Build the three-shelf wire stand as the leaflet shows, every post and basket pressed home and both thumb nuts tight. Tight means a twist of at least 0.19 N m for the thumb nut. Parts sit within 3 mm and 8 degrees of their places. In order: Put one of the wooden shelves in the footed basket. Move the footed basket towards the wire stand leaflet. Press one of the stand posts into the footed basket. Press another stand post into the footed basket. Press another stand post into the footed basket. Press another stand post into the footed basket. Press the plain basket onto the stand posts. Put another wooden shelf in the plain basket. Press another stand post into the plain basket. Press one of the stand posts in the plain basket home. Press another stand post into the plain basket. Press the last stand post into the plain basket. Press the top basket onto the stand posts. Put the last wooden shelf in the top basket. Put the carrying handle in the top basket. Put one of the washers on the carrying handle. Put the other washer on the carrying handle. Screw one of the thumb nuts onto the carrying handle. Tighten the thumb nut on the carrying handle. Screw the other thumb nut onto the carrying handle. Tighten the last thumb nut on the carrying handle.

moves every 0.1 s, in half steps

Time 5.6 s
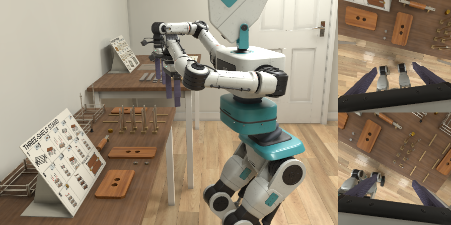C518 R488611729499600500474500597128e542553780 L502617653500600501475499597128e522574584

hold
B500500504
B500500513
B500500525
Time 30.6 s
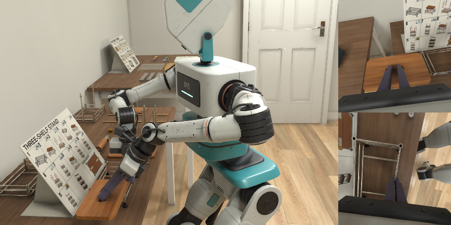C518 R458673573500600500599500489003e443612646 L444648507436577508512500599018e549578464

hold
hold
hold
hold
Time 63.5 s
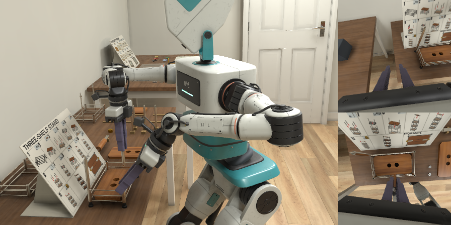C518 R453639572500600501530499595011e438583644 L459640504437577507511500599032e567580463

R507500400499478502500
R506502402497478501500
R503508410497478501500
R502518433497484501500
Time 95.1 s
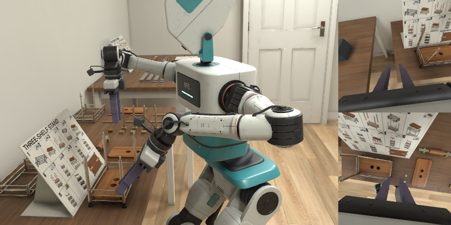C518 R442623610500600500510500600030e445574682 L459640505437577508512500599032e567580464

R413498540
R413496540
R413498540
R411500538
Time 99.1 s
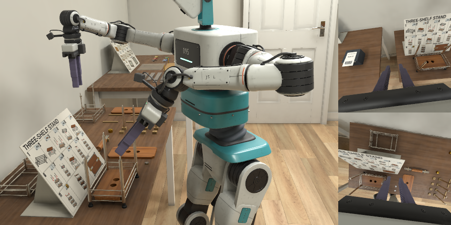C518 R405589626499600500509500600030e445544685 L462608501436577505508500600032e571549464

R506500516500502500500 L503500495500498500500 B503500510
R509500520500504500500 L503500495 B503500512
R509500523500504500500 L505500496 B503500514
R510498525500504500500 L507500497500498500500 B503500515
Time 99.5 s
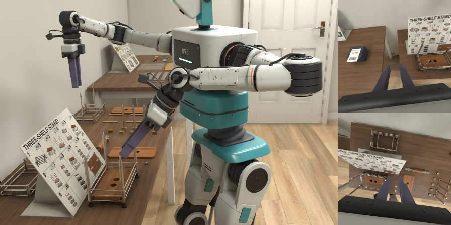C518 R404589624499600500508500600030e442544685 L466608496436577502503500600032e576549465

R511498528500506500500 L505500496 B503500516
R510500533501506498500 L504500498 B503500517
R512500536501506498500 L504500498 B504500519
R514500537500506500500 L504500498500498500500 B504500520
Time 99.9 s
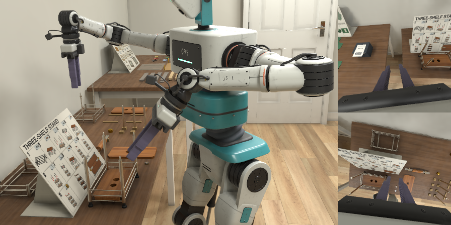C518 R404589623499600500508500600030e440545684 L471608491436577498497500600032e583550466

R513500539500508500500 L504500498 B504500520
R514500542500508500500 L504500498 B504500521
R514500545500508500500 L504500498 B504500522
R516500546500508500500 L502500497 B505500523
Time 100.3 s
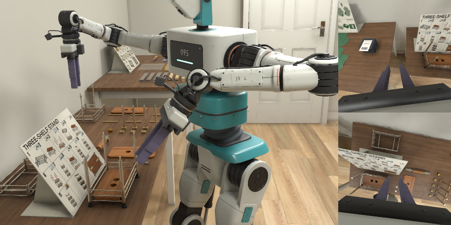C518 R404589622499600500507500600030e437547685 L478608485436577494490500599032e591551468

R515500547501508498500 L503500499 B505500523
R515500547501510498500 L501500498 B505500524
R517500548500510500500 L501500498500498500500 B505500524
R517500551500510500500 B505501524
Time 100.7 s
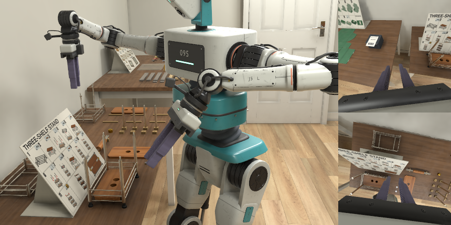C518 R404589622499600500507500600030e434549684 L484608479437577489482500598032e599551471

R518500554501510498500 L503500499 B505501524
R517500551501510498500 B505500525
R516500553500508500500 B505500525
R515500555500508500500 B505500524
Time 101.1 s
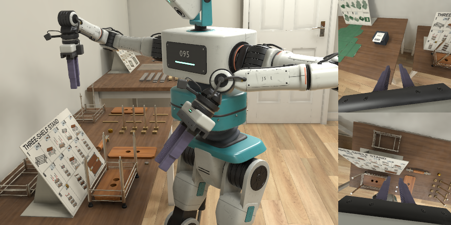C518 R403589621499600500506500600030e433551684 L492608473438577484475500597032e607551474

R516500553501510498500 L499500502 B505500524
R517500551501510498500 B505500524
R517500551500510500500 B504500523
R517500551500510500500 L498500499 B504500522
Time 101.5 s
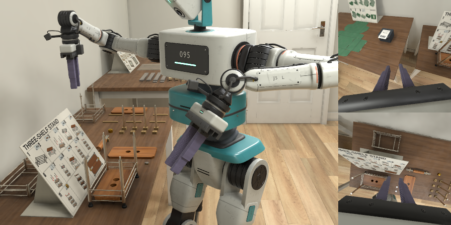C518 R404589622499600500507500600030e432553683 L499608469439577480468500595032e614551478

R515500550501510498500e537502535 L497500501 B504500522
R514500549501508498500 B505500521
R513500546500508500500 L497500501500502500500 B505500520
R514500545500508500500e536500533 L497500501 B504500519
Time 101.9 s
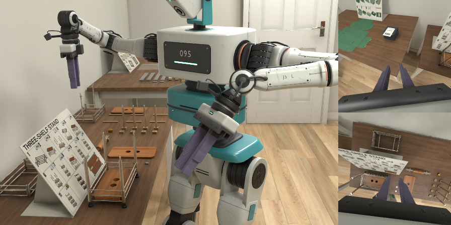C518 R403589622499600500507500600030e433554683 L505608465440577476463500593032e619550481

R514500542502508501500 L497498501e497500498 B503500519
R514500542502508501500e535498527 L496500502 B503500518
R513500539501508498500 Le495504497 B503500516
R511500535501506498500e533496526 L494500501500502500500 B503500514
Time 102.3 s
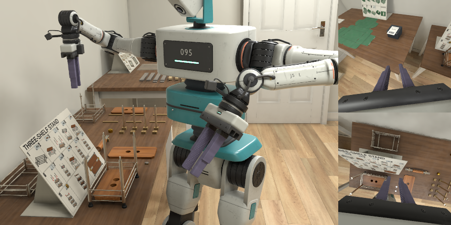C518 R404589623499600500508500600030e435555683 L511608463442577473458500591032e624549484

R511500535500506500500 L494502501e495504497 B503500513
R508498531500506500500e531496522 L493498500 B503500512
R508502529501506498500 L494502501e497504498 B502500511
R507500523500504500500e524492518 L494498501500502500500 B502500509
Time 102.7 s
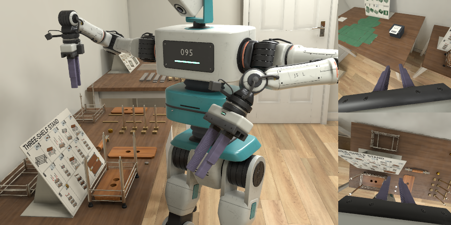C518 R404589624499600500508500600030e437555682 L513608462443577472455500590032e626548485

R509500523500504500500 L496500502 B501500507
R507498519500504500500 L493496500 B501500506
R504502517500504500500 L494502501500502500500 B501500505
R501500513 L493500500
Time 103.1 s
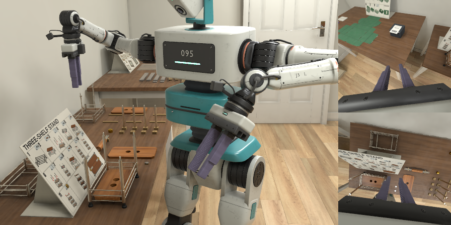C518 R404589626499600500510500600030e439554683 L514608461443577472455500590032e626548486

R502500508500502500500 L493500500500502500500
R503500507 L494500501
R501500506 L496500502
R501500506 L494500501
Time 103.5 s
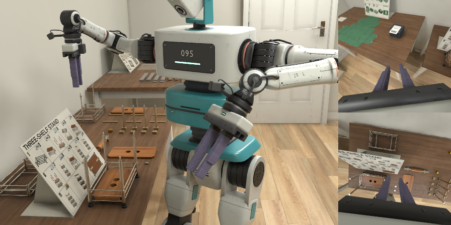C518 R405589627499600500510500599030e441555684 L512608461442577472456500590032e625548485

R501500503 L497500501
hold
hold
hold
R486502500e498488499
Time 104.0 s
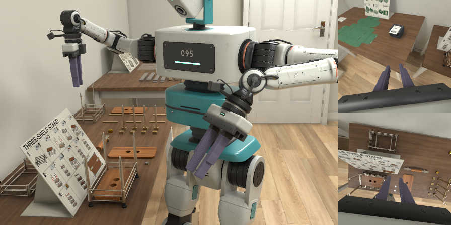C518 R404589627499600500510500599030e441555684 L512608461442577472456500590032e625548485

R468502498e493476496
R440504497e481462488 Le500502500
R415506496e471456479
R402506497e463460469
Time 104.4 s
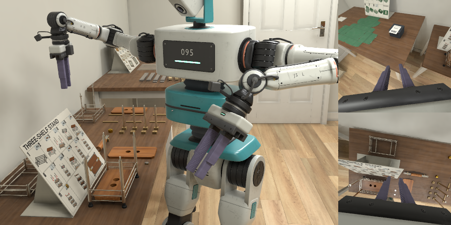C518 R390590627500600500510500599030e437547681 L512608461442577472456500590032e625548485

R398506499e459468464 Le500500500
R397510501
R395514502
R399526502
